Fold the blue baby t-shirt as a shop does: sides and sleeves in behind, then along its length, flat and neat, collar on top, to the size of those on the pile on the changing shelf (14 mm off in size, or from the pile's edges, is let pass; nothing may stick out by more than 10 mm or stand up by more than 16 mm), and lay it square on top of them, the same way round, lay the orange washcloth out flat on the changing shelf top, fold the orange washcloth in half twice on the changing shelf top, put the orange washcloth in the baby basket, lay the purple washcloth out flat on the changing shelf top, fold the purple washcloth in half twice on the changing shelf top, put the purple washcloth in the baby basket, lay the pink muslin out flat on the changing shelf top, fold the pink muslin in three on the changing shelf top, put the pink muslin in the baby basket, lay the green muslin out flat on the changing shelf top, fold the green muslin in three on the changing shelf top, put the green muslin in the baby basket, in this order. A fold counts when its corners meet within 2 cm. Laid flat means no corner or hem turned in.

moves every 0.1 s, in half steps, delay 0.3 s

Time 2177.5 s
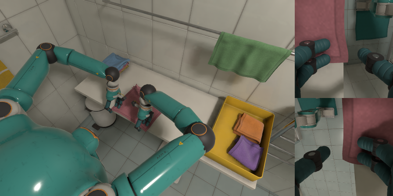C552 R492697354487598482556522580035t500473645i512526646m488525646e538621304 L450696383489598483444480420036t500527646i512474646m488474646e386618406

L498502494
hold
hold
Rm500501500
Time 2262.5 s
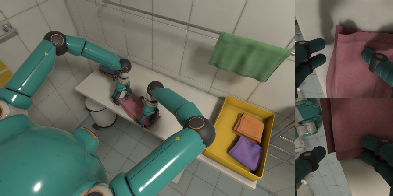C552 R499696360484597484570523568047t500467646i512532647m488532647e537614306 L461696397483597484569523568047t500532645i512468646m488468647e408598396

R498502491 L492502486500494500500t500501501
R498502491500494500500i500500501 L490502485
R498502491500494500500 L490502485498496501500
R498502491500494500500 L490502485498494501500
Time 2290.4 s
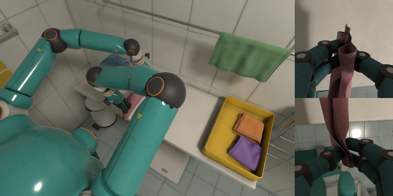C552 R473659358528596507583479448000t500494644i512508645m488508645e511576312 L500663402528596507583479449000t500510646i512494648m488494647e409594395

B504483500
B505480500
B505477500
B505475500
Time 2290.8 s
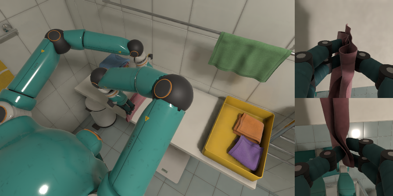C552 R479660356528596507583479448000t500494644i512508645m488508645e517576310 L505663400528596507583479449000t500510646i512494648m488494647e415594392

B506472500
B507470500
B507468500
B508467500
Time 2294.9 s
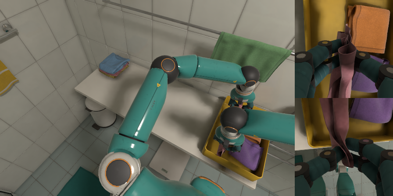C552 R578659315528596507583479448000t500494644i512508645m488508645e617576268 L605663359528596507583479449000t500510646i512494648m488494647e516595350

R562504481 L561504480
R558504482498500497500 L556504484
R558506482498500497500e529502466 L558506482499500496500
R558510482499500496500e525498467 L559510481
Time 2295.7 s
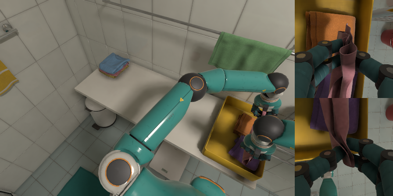C552 R603661306532595505582475449000t500494644i512508645m488508645e631577254 L630664350532595505582475449000t500510646i512494648m488494647e536603338

R528516490 L528518490
R509504498
L500504503
hold
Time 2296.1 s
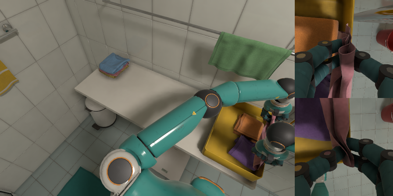C552 R615666302534594503582472449000t500494644i512508645m488508645e637580248 L641669346533594503582473449000t500510646i512494648m488494647e550613325

hold
hold
hold
hold
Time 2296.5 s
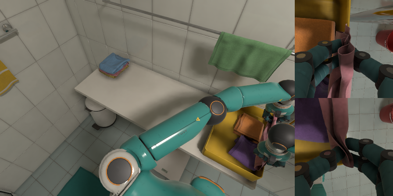C552 R615666302534594503582472449000t500494644i512508645m488508645e637580248 L642669346534594503582473449000t500510646i512494648m488494647e550613324

R498498501
hold
hold
hold
R505528496498500497500 L506528495498500497500
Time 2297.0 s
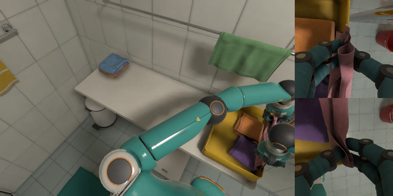C552 R615666303534594503581472449000t500494644i512508645m488508645e637580248 L642669346534594503582473449000t500510646i512494648m488494647e550613324

R509554493497500492500 L511552494497500492500
R500556500494500489500 L501556502493500488500
R483542511492500486500 L487538513490500485500
R468536518490500485500 L472530517490500485500
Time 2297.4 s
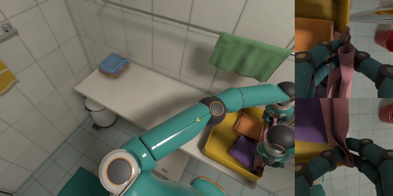C552 R616671302536593502581469450000t500494644i512508645m488508645e637582251 L643675345536593502581470450000t500510646i512494648m488494647e550617325

R462536520489500483500 L468528518489500483500
R463534521488500479500 L468526518487500480500
R463536521487500477500 L471526518487502477500
R462536523487500477500 L471524518486502476500
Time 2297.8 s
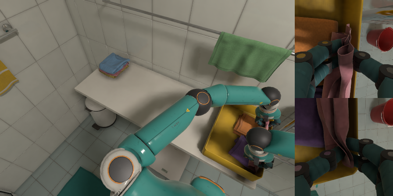C552 R612679304545589496577459452000t500494644i512508645m488508645e632586261 L640681348545589497578459452000t500510646i512494648m488494647e542618336

R463532521485500478500 L472522517485500478500
R476520514492500486500 L482514509492500486500
hold
hold
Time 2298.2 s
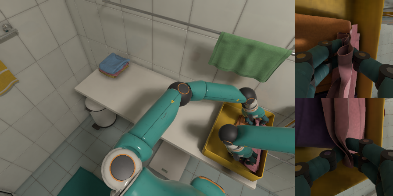C552 R603687310560578486568440457000t500494644i512508645m488508645e614595281 L633687352560579487568441457000t500510646i512494648m488494647e525624350

hold
hold
hold
L498500501
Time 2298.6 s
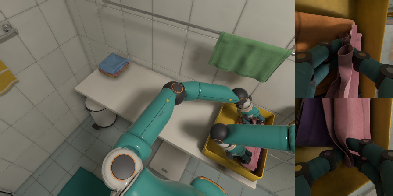C552 R603688310562577486567438458000t500494644i512508645m488508645e612596283 L632687352562577486567439458000t500510646i512494648m488494647e523625351

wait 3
Rt500509496i500493497m500493497 Lt500483492i500513493m500512494
Rt500503499i500497499m500497499 Lt500491496i500506496m500505497
Rt500496501i500502501m500502501 Lt500499498i500497498m500497499
Rt500493501i500504501m500504501 Lt500503499i500495499m500494499
Rt500493501i500504501m500504501 L498500501i500495500
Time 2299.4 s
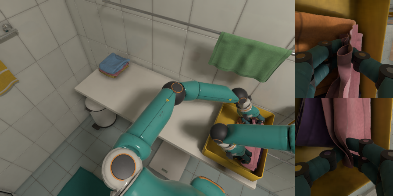C552 R602688310562577486567439458000t500494644i512508645m488508645e612596283 L632688352562577486567439458000t500510646i512494648m488494647e523625352

Rt500496501 Li500496500m500496500
Rt500495500i500504500m500505500 Lt500505500i500495500m500495500
R497500500t500497500m500504500 Lt500504500
Ri500503500
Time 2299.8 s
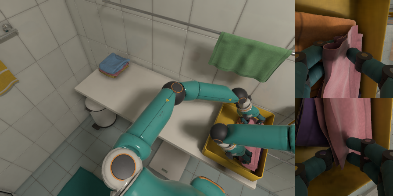C552 R602688310562577486567439458007t500487645i512511646m488511647e612596283 L632688352562577486567439458007t500513645i512489647m488489646e523625352

Li500499500
Rt500496500i500504500m500504500 L498500501t500504500i500496500m500496500
hold
R491500507t500496500i500504500m500504500 L488500507t500504500i500496500m500496500
R475500517 L472498517
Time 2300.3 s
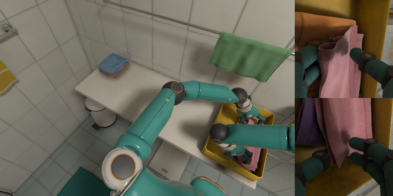C552 R602688310562577486567439458014t500484645i512515646m488515647e611596283 L632688352562577486567439458015t500517645i512485647m488485646e523625352

R462498523t500498500i500503500m500502500 L456498528t500502500i500498500m500498500
R456496525 L448496531
R461488521t500498500m500502500 L452490526t500501500i500498500m500498500
R472478510502500503500 L463478514501500504500i500499500
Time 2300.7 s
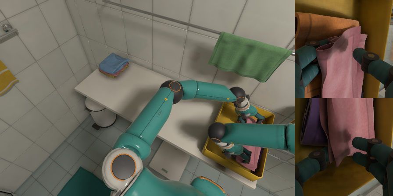C552 R600688312562577486567439458023t500480645i512519646m488519647e609597284 L629687354562577486567439458023t500521645i512481647m488481646e520624353

R480462498503500508500i500501500e497468490 L471462502502500506500t500501500i500499500
R483446488503500508500 L478446492503500508500
R487452490 L484452492
R493476495501500502500 L492476496
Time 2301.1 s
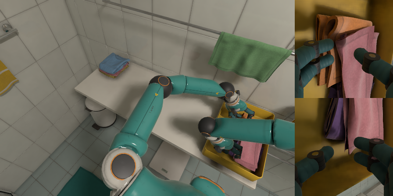C552 R591684316561578486568440457027t500477645i512521646m488521647e604595286 L618684360561578487568440458027t500522645i512479647m488479646e510620358

hold
hold
hold
hold
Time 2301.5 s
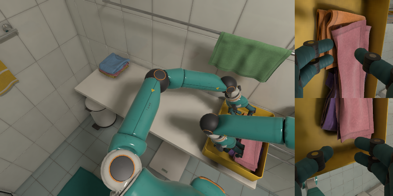C552 R589676314559580488569442456027t500477645i512522646m488522647e604590284 L615676359559580488569442457028t500523645i512478647m488478646e508614358

hold
L500500497
hold
hold
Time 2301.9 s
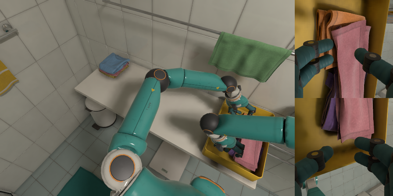C552 R589676315559580488569443456027t500477645i512522646m488522647e604590284 L616676359559580487569442457028t500523645i512478647m488478646e508614358

hold
R505482496505498506500t500499500m500501500 L529504492500502503500
R510466497513498513500i500501500 L560508485498502504500i500501500
R517458496515498516500 L571510480499504506500t500496499i500503499m500502499
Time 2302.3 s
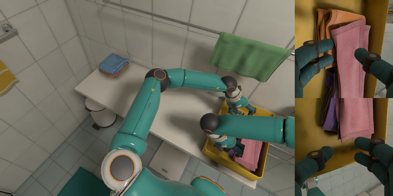C552 R589676315559580488569443456027t500477645i512522646m488522647e604590284 L616676358559580487569442457028t500523645i512478647m488478646e508614358

R517462496512498516500 L560510483498504507500t500498500i500502500m500502500
R516462498514498514500 L546508487497502505500t500496499i500503499m500503500
R517462499515498516500t500499500i500501500m500501500 L534508491498502504500t500500501i500500501m500500501
R522462498520496515500 L522510493
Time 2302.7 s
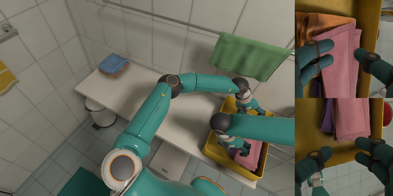C552 R592669314550586497575454453029t500476645i512523646m488522647e614584276 L628678355555582485571445456024t500521645i512480646m488480646e523619352

R527462499527494514500 L515510493i500499500
R528462500530494515500 L509510495
R531462503530494515500t500499500i500501500m500501500 L508510497
R534462504530492515500 L506510498
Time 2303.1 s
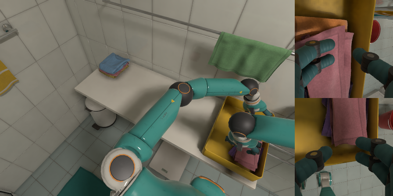C552 R595662314542591509580468450031t500476645i512523646m488523647e622580267 L633680353553583483571446455024t500521646i512480647m488480647e529621347

R534462504530492515500e552498418 L505510496
R532468505530492515500e548502419 L503510498
R528474503530492515500t500499500i500501500m500501500 L502510499
R522478503531494516500 L504504499
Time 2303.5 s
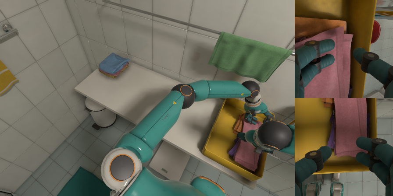C552 R602653315529589535586492450032t500475645i512524647m488524647e637577246 L635682352553583483571446455024t500521646i512480646m488480647e531623346

R514488502528494516500 L503510498
R507496499517496509500 L502510499
L498508501
R498500501 L497510502
